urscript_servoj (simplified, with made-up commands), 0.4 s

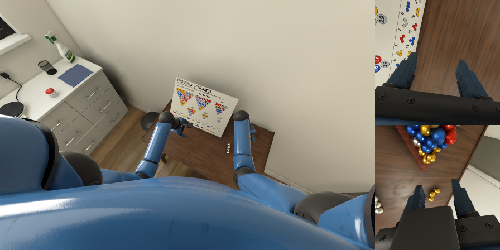R joints 0 12 78 -30 -100 -12, 476 -327 91, -17 -50 -85, 19 -86 47, 49. L joints -8 -1 101 23 -84 82, 472 72 119, 21 -42 -88, -92 22 -32, 68. Torso joints 796. Base. Head 9 62. Camera 94 10 903, 47 7 -88, 15 -99 0
right: servoj([0.0017, 0.2173, 1.3691, -0.5275, -1.7495, -0.2034])
right: rq_move(123)
left: servoj([-0.1460, -0.0201, 1.7682, 0.3944, -1.4617, 1.4311])
left: rq_move(71)
set_torso([0.796])
set_base([0.000, 0.000, 0.0000])
set_head([0.1503, 1.0782])

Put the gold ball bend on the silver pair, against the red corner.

right: servoj([-0.1741, 0.1705, 1.2373, -0.7659, -1.7713, -0.5326])
set_base([0.000, 0.000, 0.0004])
